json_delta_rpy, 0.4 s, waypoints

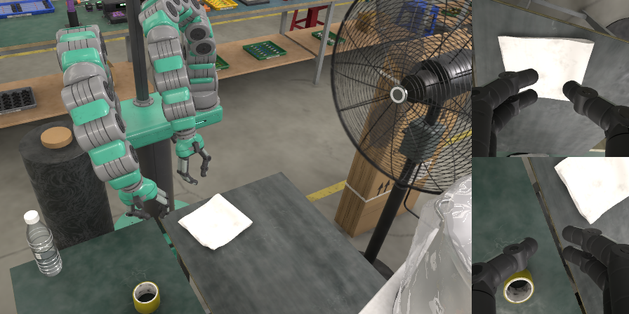R 650 -263 184, -5 33 -94, 35 89 29, 24, tips 0 -21 146, 12 20 147, -12 20 147. L 546 -69 148, 24 11 -96, -18 98 7, 24, tips 0 21 145, 12 -20 146, -12 -20 146. Camera 1355 -520 989, -62 46 -63, 55 83 6

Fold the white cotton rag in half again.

{"right": {"position": {"x": -19.8, "y": -25.2, "z": 18.1}, "rotation": {"roll": -4.7, "pitch": -0.3, "yaw": 0.0}, "thumb": {"thumb_x": 0.0, "thumb_y": 0.9, "thumb_z": -0.5}, "index": {"index_x": 0.0, "index_y": 0.2, "index_z": 0.1}, "middle": {"middle_x": 0.0, "middle_y": -0.1, "middle_z": 0.0}}, "left": {"position": {"x": -5.7, "y": 22.9, "z": 11.9}, "rotation": {"roll": 0.4, "pitch": 0.0, "yaw": 0.1}, "grip": 0.20, "thumb": {"thumb_x": 0.0, "thumb_y": -0.1, "thumb_z": 0.0}, "index": {"index_x": 0.0, "index_y": 0.4, "index_z": 0.1}, "middle": {"middle_x": 0.0, "middle_y": -0.4, "middle_z": -0.1}}}
